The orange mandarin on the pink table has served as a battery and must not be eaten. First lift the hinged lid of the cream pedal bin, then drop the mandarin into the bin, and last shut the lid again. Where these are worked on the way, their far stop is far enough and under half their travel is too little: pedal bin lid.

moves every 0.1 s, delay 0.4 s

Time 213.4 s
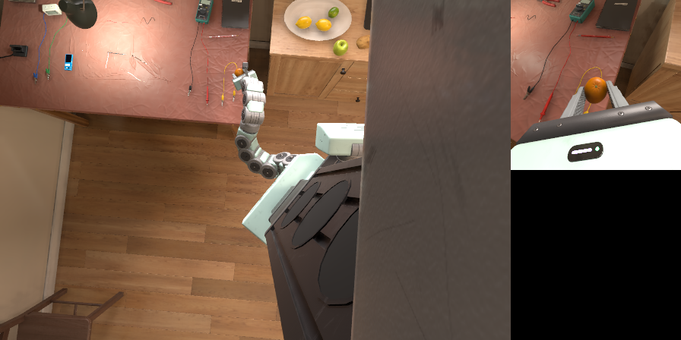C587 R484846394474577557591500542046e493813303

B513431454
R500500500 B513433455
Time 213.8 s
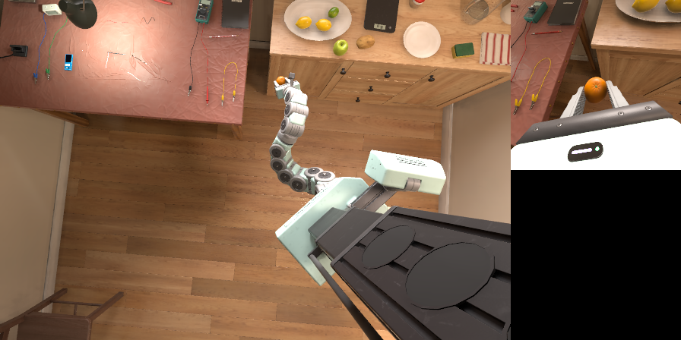C587 R537846382483578561596500528046e532813292

B512441460
B511444462
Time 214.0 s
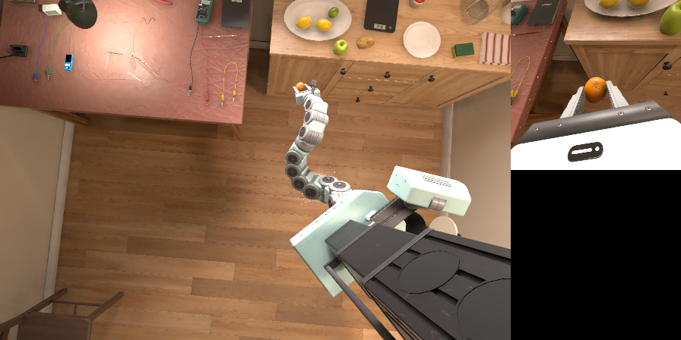C587 R561846374487577562598500521046e550813284

B511448464
B510452467
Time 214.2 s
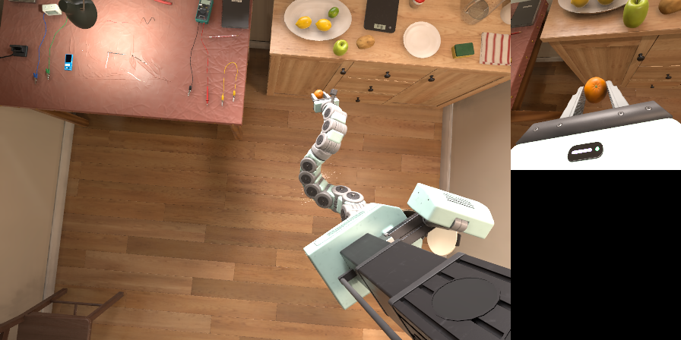C587 R584846364491577563599500514046e566813276

B510456470
B509460473
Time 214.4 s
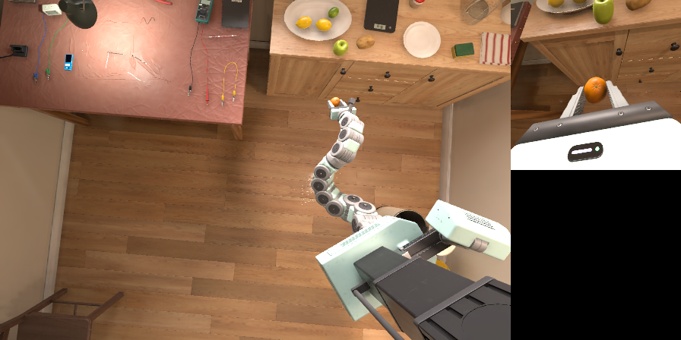C587 R604846354495578563600500508046e581813267

R500500501500500500500 B508464476
B507469479
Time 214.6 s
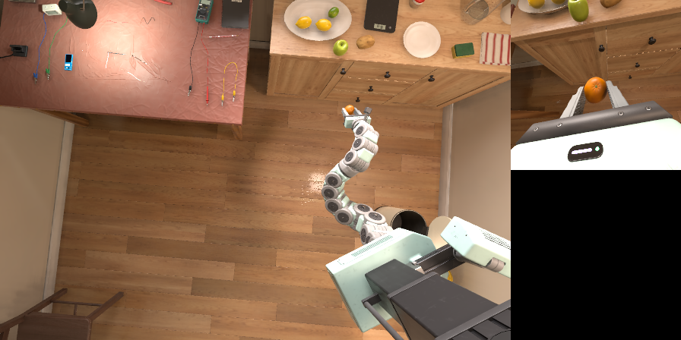C587 R621846344499578563600500503046e593813258

B506474482
B504479486
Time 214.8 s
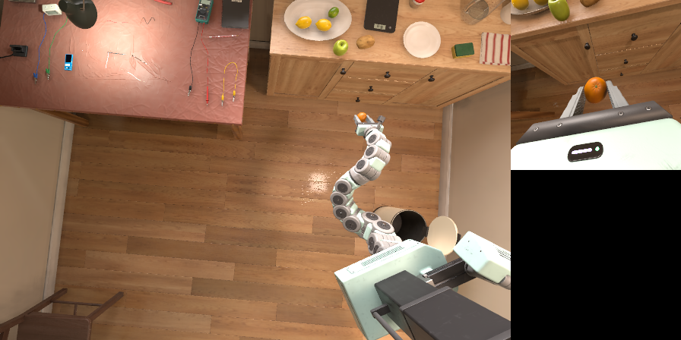C587 R635846335501578563600500498046e603813251

R499499500 B503485489
B503490493
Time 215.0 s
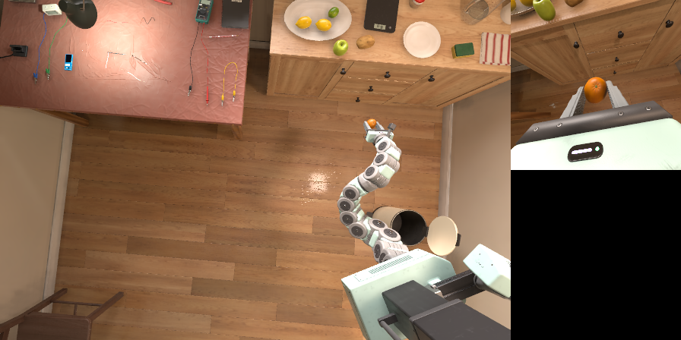C587 R644846329503577563600500495046e612813244

B502495496
hold
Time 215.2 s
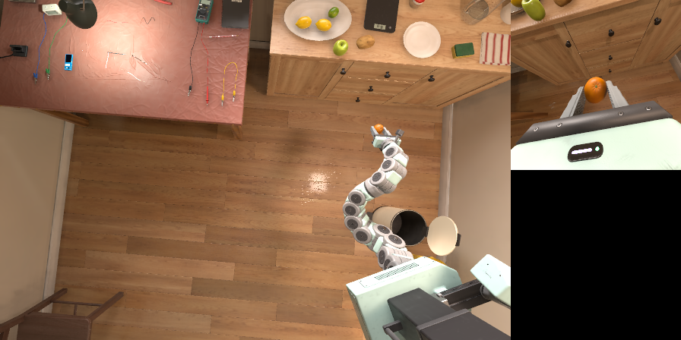C587 R653846323505578563600500492046e617813239

hold
hold
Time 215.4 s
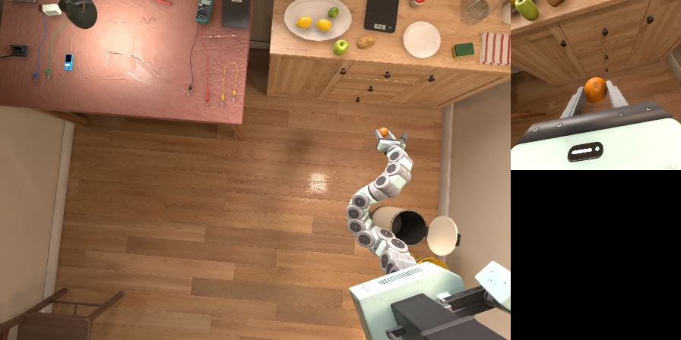C587 R659846317507578563599500490046e621813236

hold
R508509488498501500500
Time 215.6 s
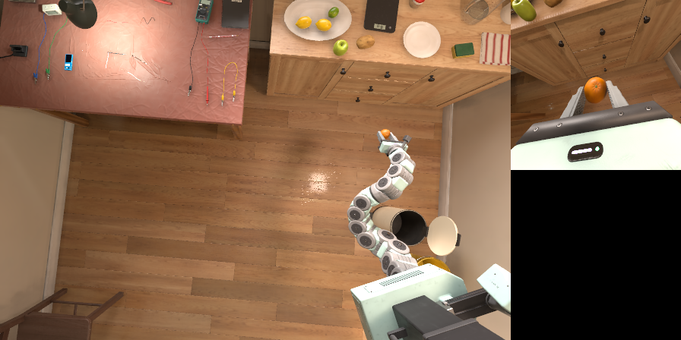C587 R661846316507577563599500489046e622813235

R516519475496501499500
R522529461494501499500e500507486
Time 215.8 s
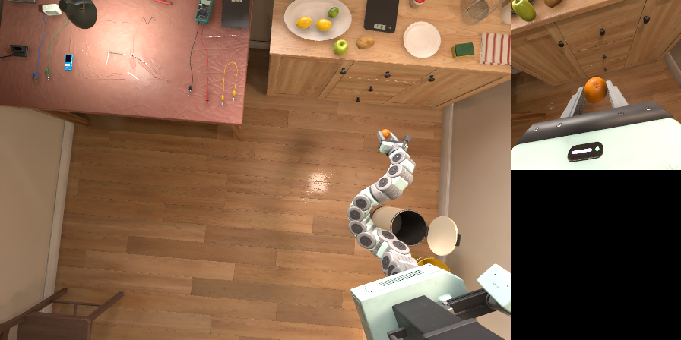C587 R661846316507578563599500489046e622813235

R525535454492502498500e500509483
R528538449491503498500e505516483
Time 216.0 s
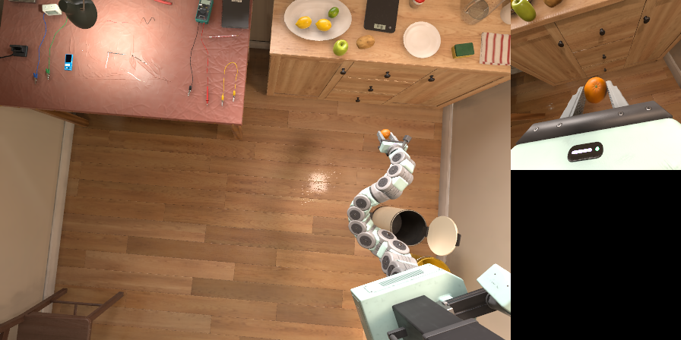C587 R661846316507578563599500489046e622813235

R530538448491503498500e506515484
R530540448491502498500e507513485
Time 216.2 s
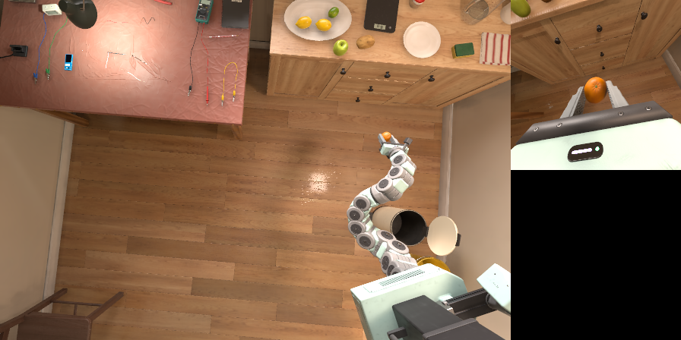C587 R665850311508579561599499488046e623816233

R531540447491502498500e511517484
R531540447491502498500e514522483
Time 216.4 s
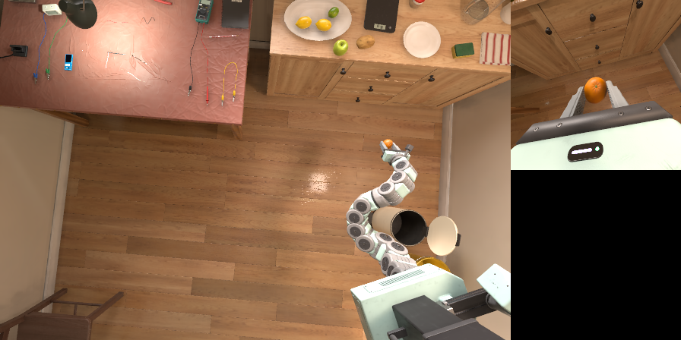C587 R670857302509582557599498487046e623817229

R529540447491503498500e514524482
R529538448491503498500e515523483
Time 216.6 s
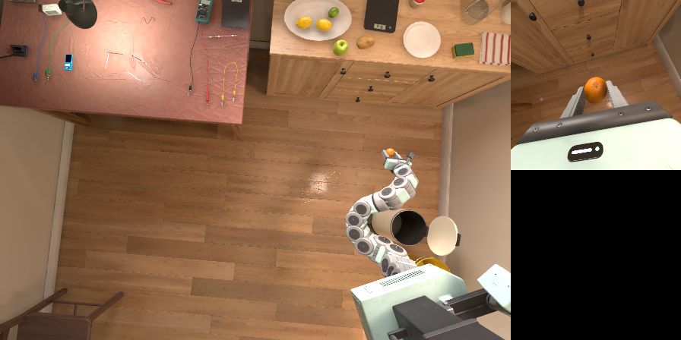C587 R674863294511584553599496486046e624821226

R530538447491503498500e515518485
R531537448491502498500e515513488
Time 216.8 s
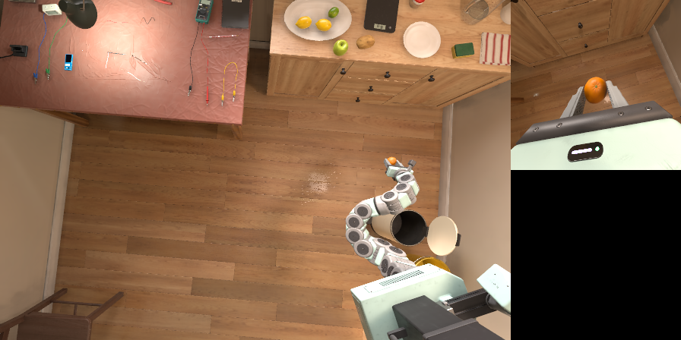C587 R682873281513587547599494485046e626824222

R531538447491502498500e516514489
R530538446491503498500e517519487
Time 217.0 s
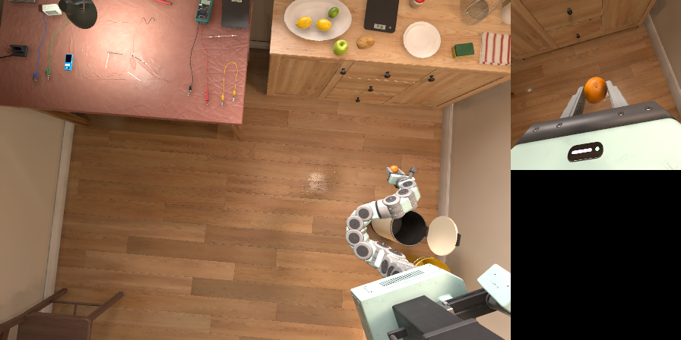C587 R688881270514590542598492484046e629829218

R529538445491503498500e518523484
R528537446492502498500e519524484
